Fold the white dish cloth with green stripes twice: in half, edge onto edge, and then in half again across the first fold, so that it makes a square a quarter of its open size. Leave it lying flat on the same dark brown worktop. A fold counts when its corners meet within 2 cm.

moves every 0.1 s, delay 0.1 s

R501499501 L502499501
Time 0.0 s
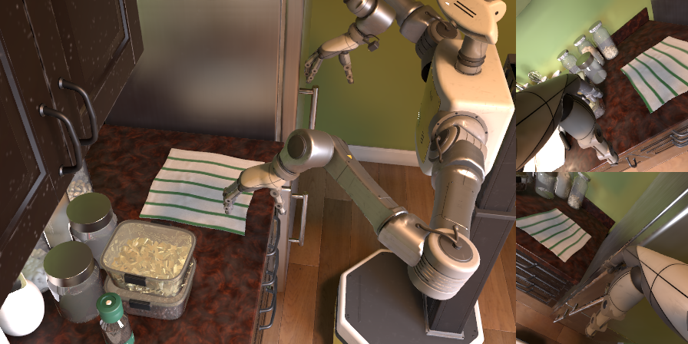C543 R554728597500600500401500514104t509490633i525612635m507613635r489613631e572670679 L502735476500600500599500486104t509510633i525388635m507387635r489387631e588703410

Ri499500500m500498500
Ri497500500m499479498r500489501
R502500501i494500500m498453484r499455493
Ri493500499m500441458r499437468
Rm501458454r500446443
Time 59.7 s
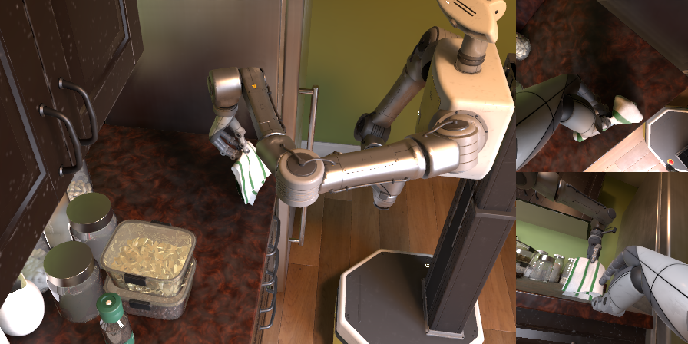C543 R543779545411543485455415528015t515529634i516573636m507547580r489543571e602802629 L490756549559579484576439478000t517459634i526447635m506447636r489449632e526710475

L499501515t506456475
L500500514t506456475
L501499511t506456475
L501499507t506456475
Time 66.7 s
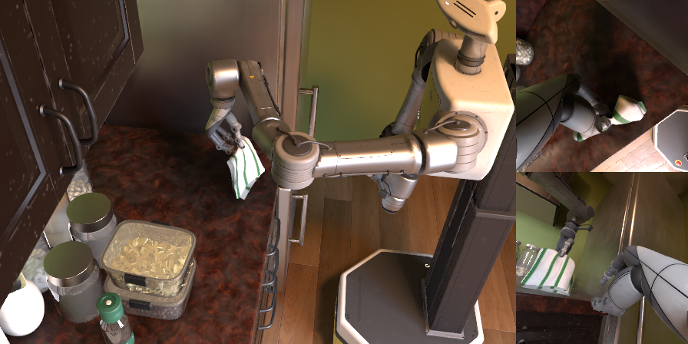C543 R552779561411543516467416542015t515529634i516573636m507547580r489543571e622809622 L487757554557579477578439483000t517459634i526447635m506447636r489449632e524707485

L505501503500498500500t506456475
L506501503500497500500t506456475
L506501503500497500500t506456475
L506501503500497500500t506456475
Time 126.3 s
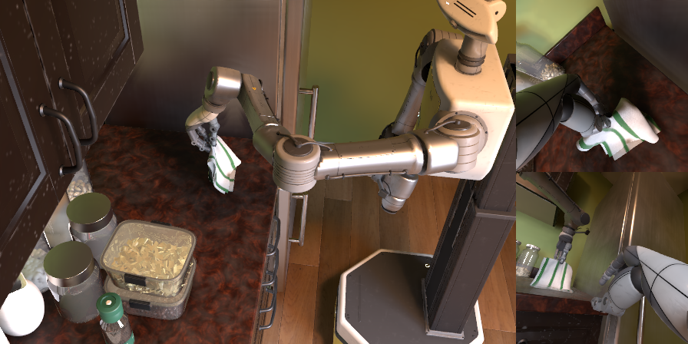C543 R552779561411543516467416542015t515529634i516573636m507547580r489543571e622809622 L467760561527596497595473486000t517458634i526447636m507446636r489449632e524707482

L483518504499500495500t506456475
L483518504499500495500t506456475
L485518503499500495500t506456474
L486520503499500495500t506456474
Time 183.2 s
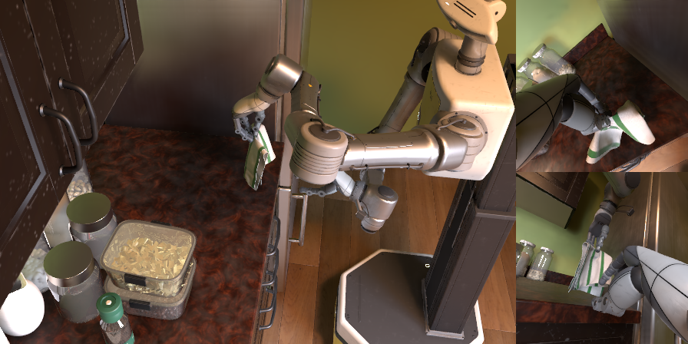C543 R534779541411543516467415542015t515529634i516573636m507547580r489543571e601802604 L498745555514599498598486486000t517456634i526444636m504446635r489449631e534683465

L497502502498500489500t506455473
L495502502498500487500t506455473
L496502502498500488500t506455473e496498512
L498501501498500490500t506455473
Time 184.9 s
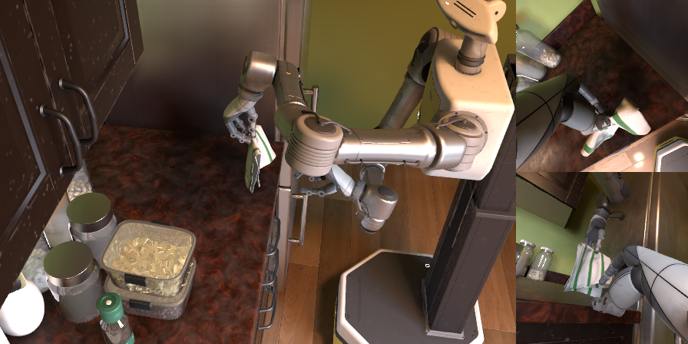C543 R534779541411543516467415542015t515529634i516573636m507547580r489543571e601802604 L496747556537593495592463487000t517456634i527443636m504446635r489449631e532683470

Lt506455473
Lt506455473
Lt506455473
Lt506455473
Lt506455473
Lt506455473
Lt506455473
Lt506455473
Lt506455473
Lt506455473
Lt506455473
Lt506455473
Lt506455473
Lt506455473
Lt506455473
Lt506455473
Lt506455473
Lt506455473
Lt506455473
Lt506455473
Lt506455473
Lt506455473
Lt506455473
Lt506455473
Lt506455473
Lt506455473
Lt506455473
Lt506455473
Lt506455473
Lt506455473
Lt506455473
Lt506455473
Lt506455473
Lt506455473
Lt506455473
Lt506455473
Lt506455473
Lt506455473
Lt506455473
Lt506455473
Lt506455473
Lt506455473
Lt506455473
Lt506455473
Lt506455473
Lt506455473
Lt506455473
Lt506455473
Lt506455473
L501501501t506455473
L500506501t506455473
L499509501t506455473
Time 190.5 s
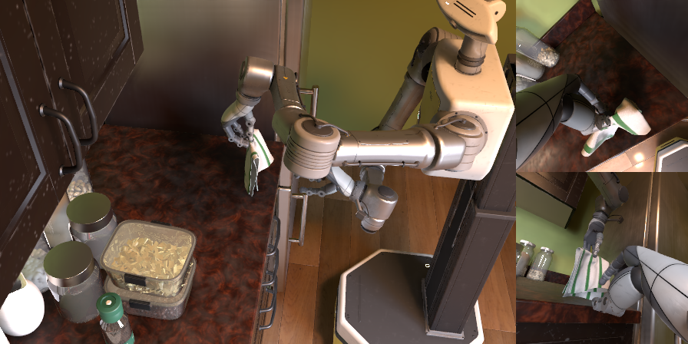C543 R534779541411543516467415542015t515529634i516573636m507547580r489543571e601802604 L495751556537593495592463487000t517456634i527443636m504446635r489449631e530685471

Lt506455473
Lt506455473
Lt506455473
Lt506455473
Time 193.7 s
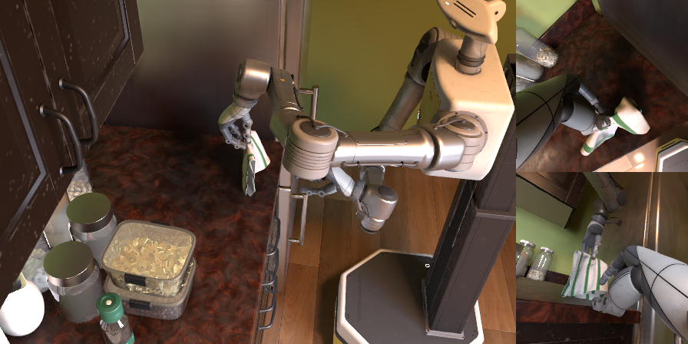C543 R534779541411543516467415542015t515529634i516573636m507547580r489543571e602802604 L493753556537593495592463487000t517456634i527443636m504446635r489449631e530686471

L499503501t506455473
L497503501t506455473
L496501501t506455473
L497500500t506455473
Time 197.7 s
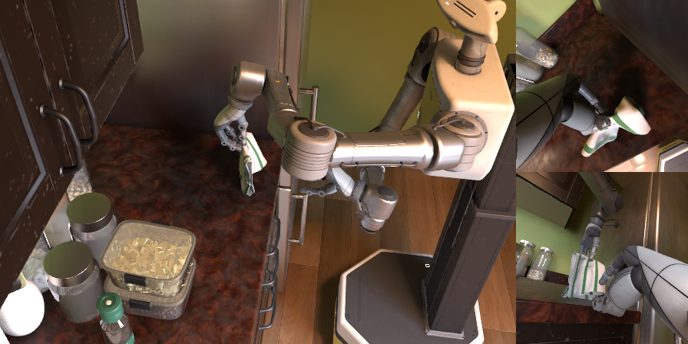C543 R534779541411543516467415542015t515529634i516573636m507547580r489543571e602802604 L489754556537593495592463487000t517456634i527443636m504446635r489449631e529688472

Lt506455473
Lt506455473
Lt506455473
Lt506455473
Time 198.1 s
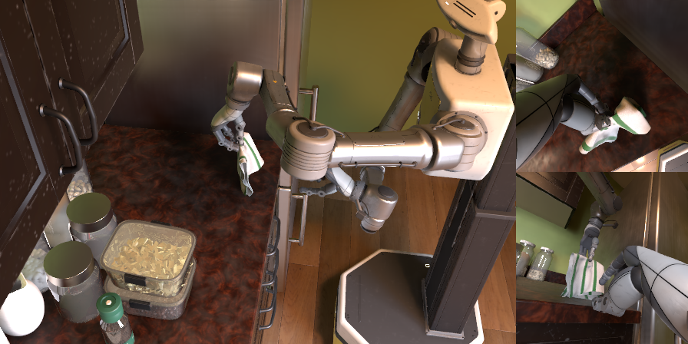C543 R534779541411543516467415542015t515529634i516573636m507547580r489543571e602802604 L488754556537593495592463487000t517456634i527443636m504446635r489449631e529688473

L501499501t506455473
Lt506455473
Lt506455473
Lt506455473
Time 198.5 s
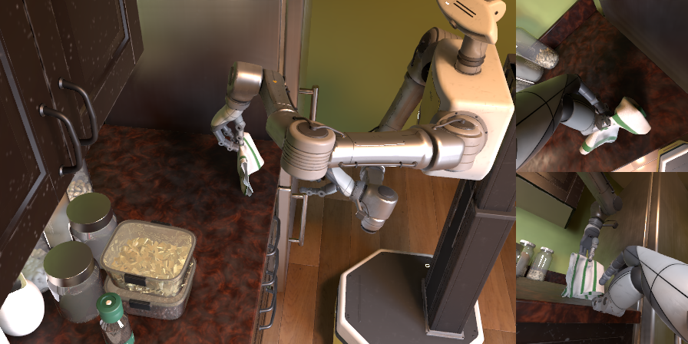C543 R534779541411543516467415542015t515529634i516573636m507547580r489543571e602802604 L488754556537593495592463487000t517456634i527443636m504446635r489449631e529688473

Lt506455473
Lt506455473
Lt506455473
Lt506455473
Lt506455473
Lt506455473
Lt506455473
Lt506455473
Lt506455473
Lt506455473
Lt506455473
Lt506455473
Lt506455473
Lt506455473
Lt506455473
Lt506455473
Lt506455473
Lt506455473
Lt506455473
Lt506455473
Lt506455473
Lt506455473
Lt506455473
Lt506455473
L501499500t506455473
L499499498t506455473
L498499496t506455473
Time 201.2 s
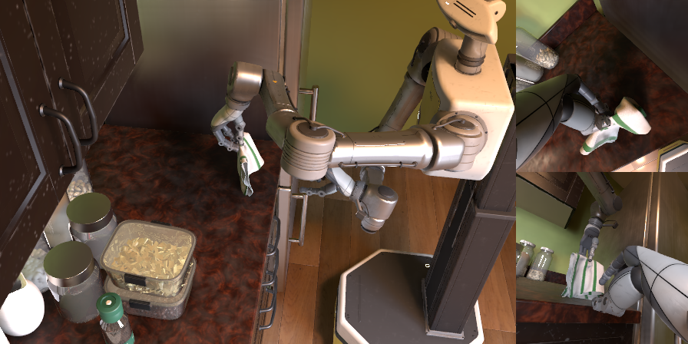C543 R534779541411543516467415542015t515529634i516573636m507547580r489543571e602802604 L487754556537593495592463487000t517456634i527443636m504446635r489449631e529688473

L498499496t506455473
L498499497t506455473
Lt506455473
Lt506455473
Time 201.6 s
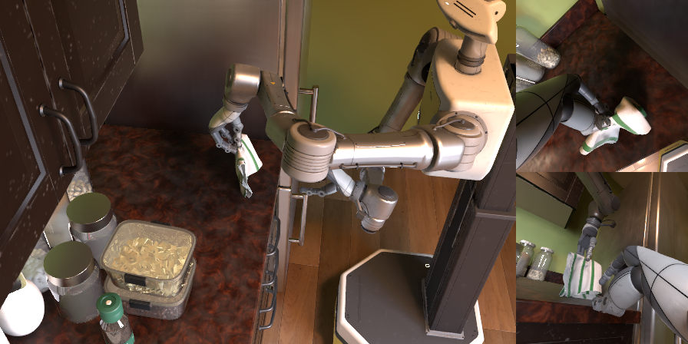C543 R534779541411543516467415542015t515529634i516573636m507547580r489543571e602802604 L486754554537593495592463487000t517456634i527443636m504446635r489449631e529688471

Lt506455473
Lt506455473
Lt506455473
Lt506455473
Lt506455473
Lt506455473
Lt506455473
Lt506455473
Lt506455473
Lt506455473
Lt506455473
Lt506455473
Lt506455473
Lt506455473
Lt506455473
Lt506455473
Lt506456473
Lt506456473
Lt506455473
Lt506455473
Lt506455473
Lt506456473
Lt506456473
Lt506455473
Lt506455473
Lt506456473
Lt506456473
Lt506456473
L501499501t506455473
L499501502t506456473
L496503502t506456473
L494504502t506456473
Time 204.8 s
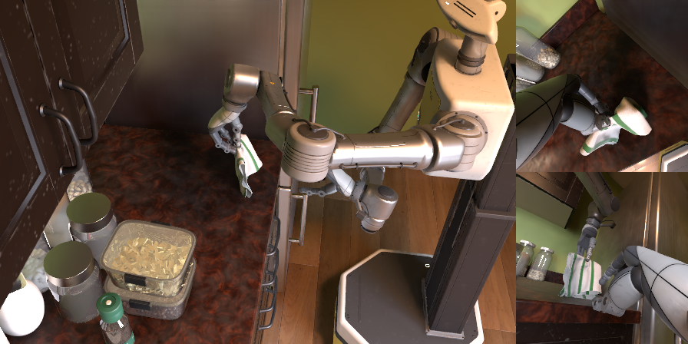C543 R534779541411543516467415542015t515529634i516573636m507547580r489543571e602802604 L486755554537593495592463487000t517456634i527443636m504446635r489449631e529689472

L494504502t506456473
L494503502t506456473
L494502502t506456473
Lt506456473
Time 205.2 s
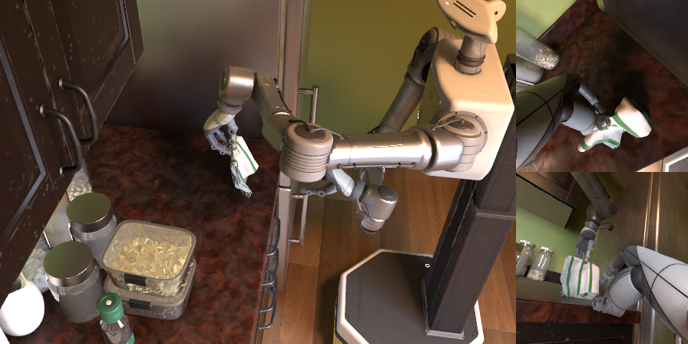C543 R534779541411543516467415542015t515529634i516573636m507547580r489543571e602802604 L482757554537593495592463487000t517456634i527443636m504446635r489449631e528690473

Lt506456473
Lt506456473
Lt506456473
Lt506456473
Lt506456473
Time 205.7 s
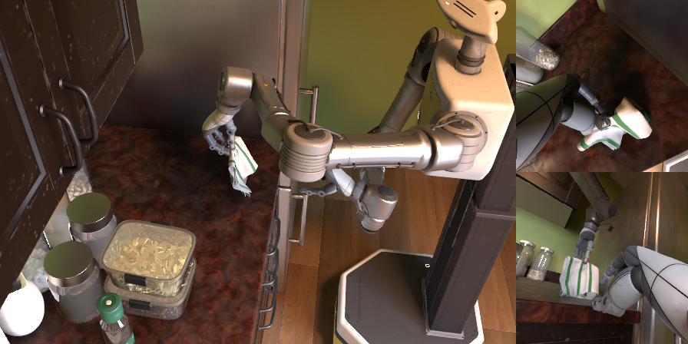C543 R534779541411543516467415542015t515529634i516573636m507547580r489543571e602802604 L481757554537593495592463487000t517456634i527443636m504446635r489449631e528691474

Lt506456473
Lt506456473
Lt506456473
Lt506456473
Lt506456473
Lt506456473
Lt506456473
Lt506456473
Lt506456473
Lt506456473
Lt506456473
Lt506456473
Lt506456473
Lt506456473
Lt506456473
Lt506456473
Lt506456473
Lt506456473
Lt506456473
Lt506456473
Lt506456473
Lt506456473
Lt506456473
Lt506456473
Lt506456473
L499500500t506456473
L496502500t506456473
L494504501t506456473
L493504501t506456473
L493503500t506456473
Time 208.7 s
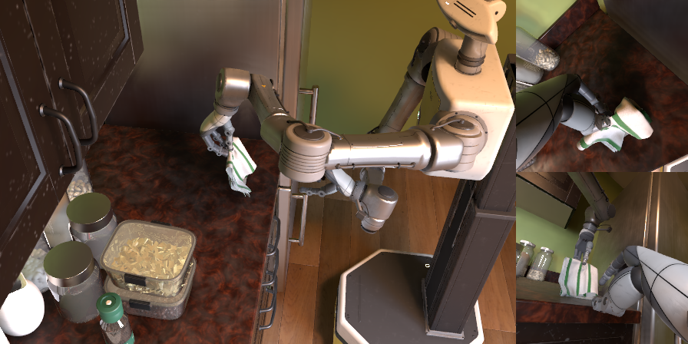C543 R534779541411543516467415542015t515529634i516573636m507547580r489543571e602802604 L479758554537593495592463486000t517456634i527443636m504446635r489449631e528692475

L494503500t506456473e499501504
L496502500t506456473
Lt506456473
Lt506456473
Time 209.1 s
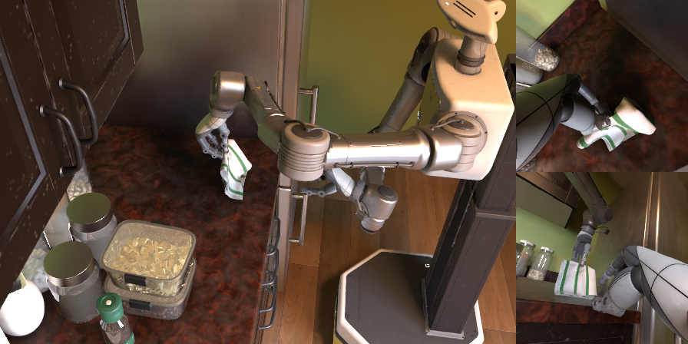C543 R534779541411543516467415542015t515529634i516573636m507547580r489543571e602802604 L476760554537593495592463487000t517456634i527443636m504446635r489449631e527692476

Lt506456473
Lt506456473
Lt506456473
Lt506456473
Lt506456473
Lt506456473
L500500501t506456473
L496504502500500499500t506456473
L492508502t506456473
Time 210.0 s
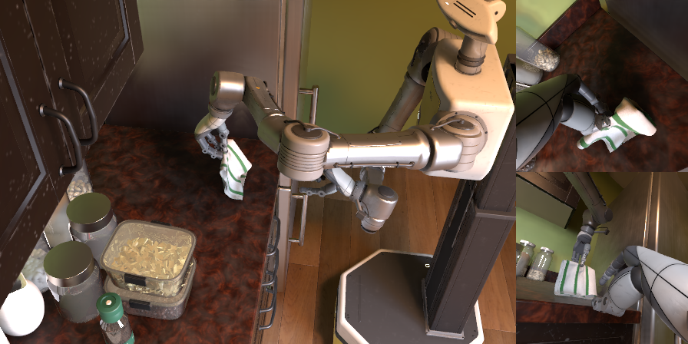C543 R534779541411543516467415542015t515529634i516573636m507547580r489543571e602802604 L476760554537593495592463487000t517456634i527443636m504446635r489449631e527692476

L490510502500500498500t506456473
L489512502t506456473
L489513502499500498500t506456473
L489512502t506456473
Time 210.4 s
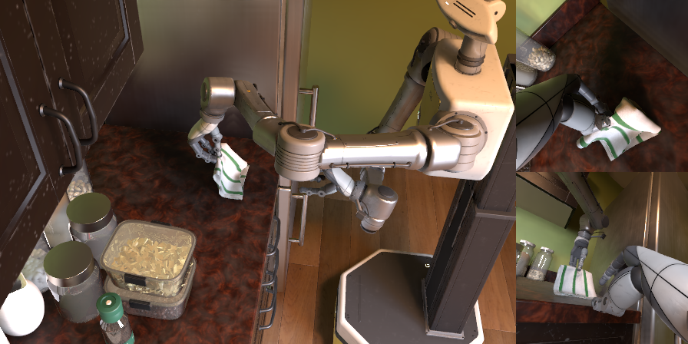C543 R534779541411543516467415542015t515529634i516573636m507547580r489543571e602802604 L471765555540592495591460487000t517456634i527443636m504446635r489449631e526696480

L491511502500500499500t506456473
L494508501t506456473
L498503501500500500500t506456473
Lt506456473
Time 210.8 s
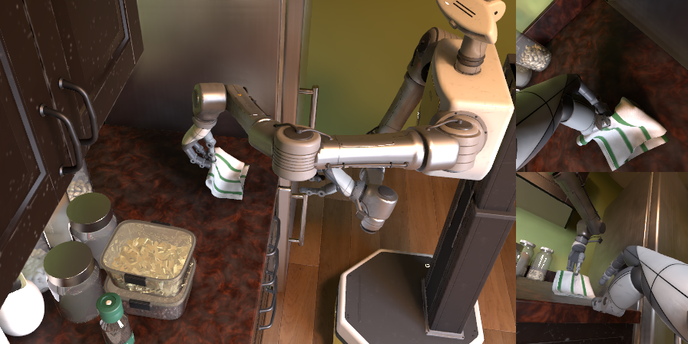C543 R534779541411543516467415542015t515529634i516573636m507547580r489543571e601802604 L467770555542591495590458487000t517456634i527443636m504446635r489449631e524700484

L502499501t506456473
Lt506456473
Lt506456473
Lt506456473
Lt506456473
Lt506456473
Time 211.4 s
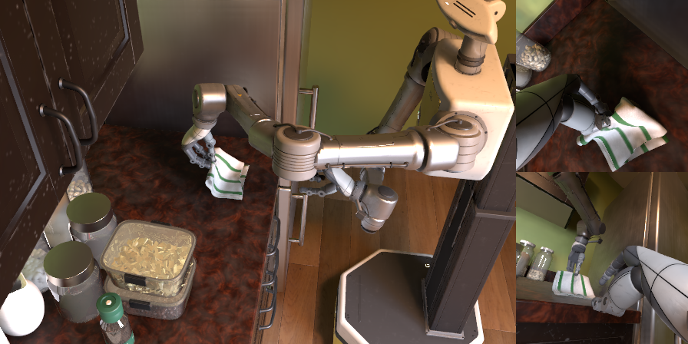C543 R534779541411543516467415542015t515529634i516573636m507547580r489543571e602802604 L467770555542591495590458487000t517456634i527443636m504446635r489449631e524700484

Lt506456473
Lt506456473
Lt506456473
Lt506456473
Lt506456473
Lt506456473
Lt506456473
Lt506456473
Lt506456473
Lt506456473
Lt506456473
Lt506456473
Lt506456473
Lt506456473
Lt506456473
Lt506456473
Lt506456473
Lt506456473
Lt506456473
Lt506456473
Lt506456473
Lt506456473
Lt506456473
Lt506456473
L500500501t506456473
L496506502499501499500t506456473
L493512503499502498500t506456473
L492516504500502498500t506456473
L491517504500502498500t506456473
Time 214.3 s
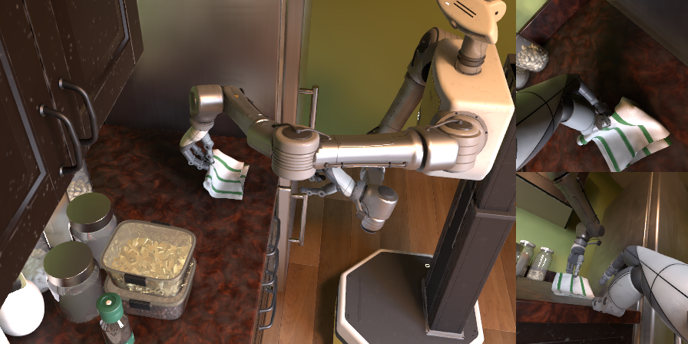C543 R534779541411543516467415542015t515529634i516573636m507547580r489543571e602802604 L465773555543590493589456486000t517456634i527443636m504446635r489449631e524702487

L492517503499501498500t506456473
L493516502t506456473
L494515502500500500500t506456474
L495512502t506456474
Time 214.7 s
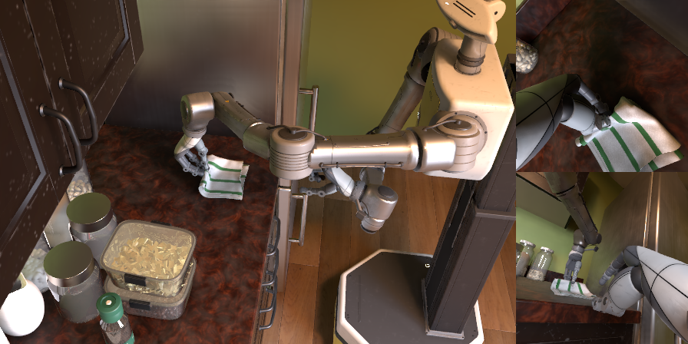C543 R534779541411543516467415542015t515529634i516573636m507547580r489543571e602802604 L461780556546588492587453484000t517456634i527443636m504446635r489449631e523708493

L498506501t506456473
L500501501t506456473
Lt506456473
Lt506456473
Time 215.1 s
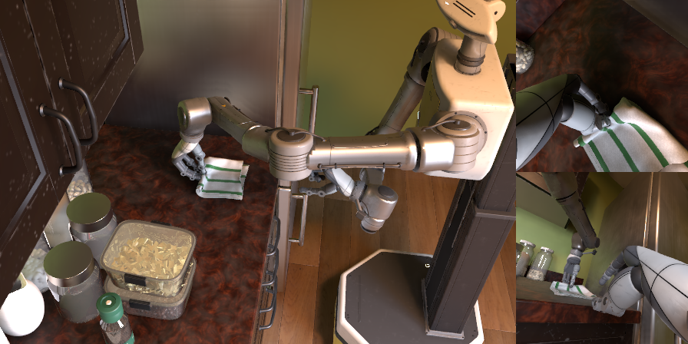C543 R534779541411543516467415542015t515529634i516573636m507547580r489543571e602802604 L459784557546588492587453484000t517456634i527443636m504446635r489449631e522711495

Lt506456474
Lt506456474
Lt506456473
Lt506456473
Lt506456473
Lt506456473
Lt506456474
Lt506456474
Lt506456473
Lt506456473
Lt506456473
Lt506456473
Lt506456474
Lt506456474
Lt506456473
Lt506456473
Lt506456473
Lt506456473
Lt506456474
Lt506456474
Lt506456473
Lt506456473
Lt506456473
Lt506456473
Lt506456474
Lt506456474
Lt506456473
Lt506456473
Lt506456473
Lt506456473
Lt506456474
Lt506456474
Lt506456473
Lt506456473
Lt506456473
Lt506456473
L500499500499500498500t506456474
L497500501499500495500t506456474
L496500502499500494500t506456473
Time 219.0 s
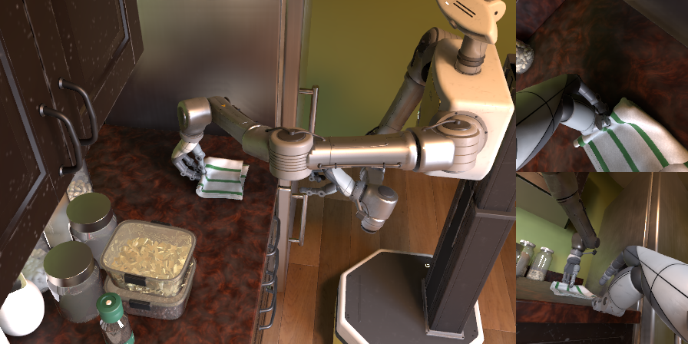C543 R534779541411543516467415542015t515529634i516573636m507547580r489543571e602802604 L459784556547588492587452484000t517456634i527443636m504446635r489449631e522711496

L496500502499500495500t506456473
L498499501499500497500t506456473
Lt506456474
Lt506456474
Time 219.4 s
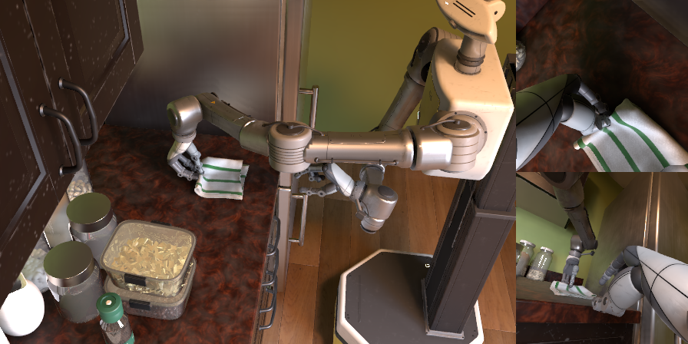C543 R534779541411543516467415542015t515529634i516573636m507547580r489543571e602802604 L457784557554584491583446485000t517456634i527443636m504446635r489449631e522713504

Lt506456473
Lt506456473
Lt506456474
L501499501500500502500t505463480i494522489m501508495r500496501
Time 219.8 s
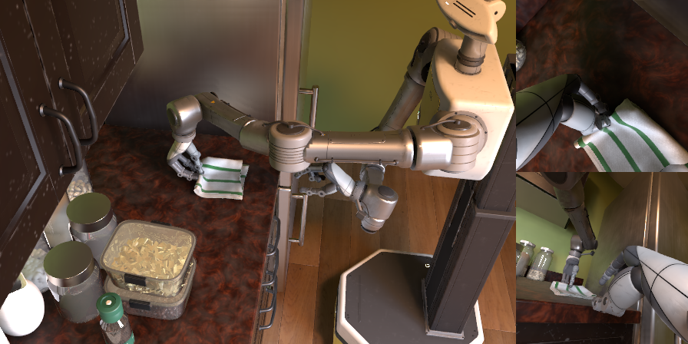C543 R534779541411543516467415542015t515529634i516573636m507547580r489543571e602802604 L457784557554584491583446485000t517456634i527443636m504446635r489449631e522713505

L501498501500500503500t501487493i498501498m501494498r500491500e501495498
L500497500501500504500t498512499i500486499m502482500r500480501e501495494
L500496500501500505500t497519500i500481500m501485500
L500497500501500505500t496523501i499482498m502482501r500490499
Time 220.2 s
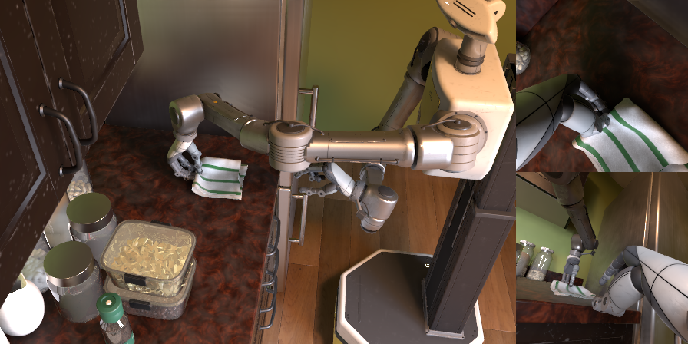C543 R534779541411543516467415542015t515529634i516573636m507547580r489543571e602802604 L456784557549587492585450484006t517458632i526436636m506435634r489435632e522711502

L501496501501500504500t498512501i499492500m501492501r500493499
L500494501501500505500t499503501
L500493501501500505500i500502500m500501500
L500490500501500506500i500502500
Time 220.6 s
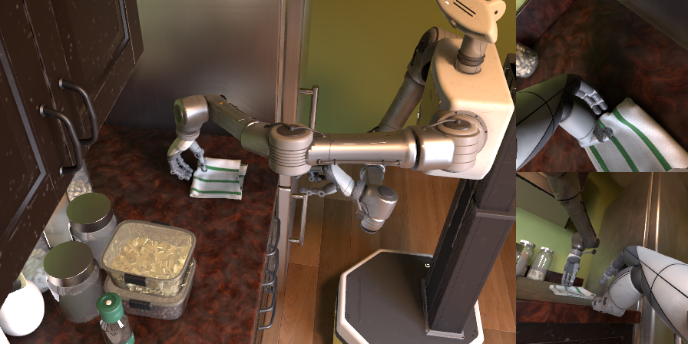C543 R534779541411543516467415542015t515529634i516573636m507547580r489543571e602802604 L456782557543590493588456484035t514475634i525424636m507424636r489425631e522710498

L501485500501499507500t500499500
L504479500502498509500
L506474499502497512500
L512474496501494513500
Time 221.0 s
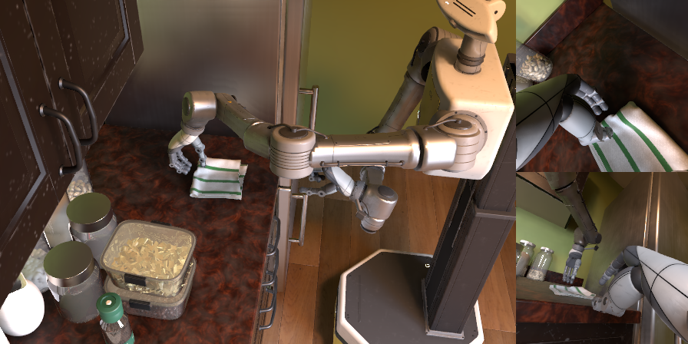C543 R534779541411543516467415542015t515529634i516573636m507547580r489543571e602802604 L455776557532595495593468485033t514474635i525425635m507425635r489425631e523705491

L518479494501489512500e505481477
L524485492500486510500e506486478
L528488492500486508500e505491482
L529490491499486507500e505491485
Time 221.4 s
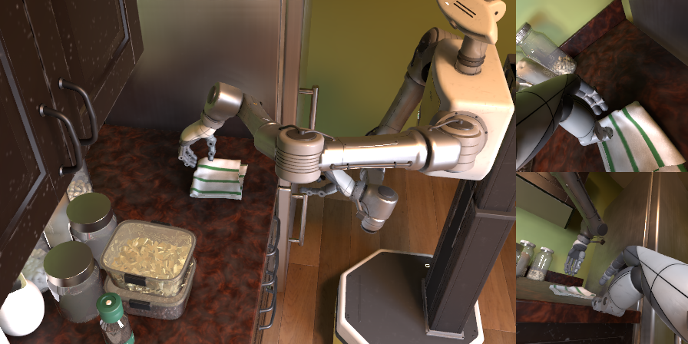C543 R534779541411543516467415542015t515529634i516573636m507547580r489543571e602802604 L461768555516599499599484498032t514474635i525425635m507425635r489425631e526698479

L529491490499485507500
L527492491499486507500
L523493493499489506500
L518495495499492504500
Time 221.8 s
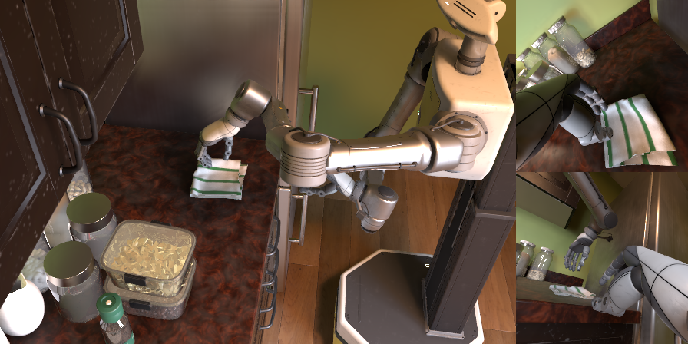C543 R534779541411543516467415542015t515529634i516573636m507547580r489543571e601802604 L474764550503600501598497521032t514474635i525425635m507425635r489425631e528694473

L513496497499494502500
L508497498499496501500
L504498500
hold
